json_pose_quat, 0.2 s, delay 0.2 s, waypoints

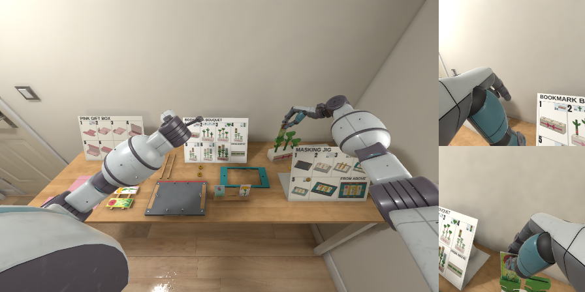R 916 -103 275, -18 48 -86, 86 50 10, 0, tips 21 50 153, 30 65 155, 5 66 154. L 618 421 335, 52 19 -83, -39 -82 -43, 52, tips 21 -9 153, 21 -107 155, 9 -54 93. Base. Head 19 42. Camera 113 27 752, 71 24 -66, 33 -95 0
{"right": {"position": [0.916, -0.103, 0.275], "rotation": [0.201, -0.467, -0.843, -0.174], "gripper": 0.000, "thumb": [0.021, 0.050, 0.153], "index": [0.030, 0.065, 0.155], "middle": [0.005, 0.066, 0.154]}, "left": {"position": [0.618, 0.421, 0.335], "rotation": [0.167, -0.923, 0.253, -0.236], "gripper": 0.052, "thumb": [0.021, -0.009, 0.153], "index": [0.021, -0.107, 0.155], "middle": [0.009, -0.054, 0.093]}, "base": [0.000, 0.000, 0.000], "head": [0.333, 0.727]}

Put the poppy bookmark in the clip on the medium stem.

{"right": {"position": [0.916, -0.103, 0.264], "rotation": [0.199, -0.470, -0.842, -0.173], "thumb": [0.026, 0.084, 0.136], "index": [0.028, 0.040, 0.142], "middle": [0.007, 0.055, 0.148]}, "left": {"position": [0.617, 0.420, 0.334], "rotation": [0.165, -0.922, 0.258, -0.238], "gripper": 0.053, "thumb": [0.021, -0.008, 0.153], "index": [0.021, -0.108, 0.155], "middle": [0.009, -0.054, 0.092]}, "head": [0.330, 0.726]}
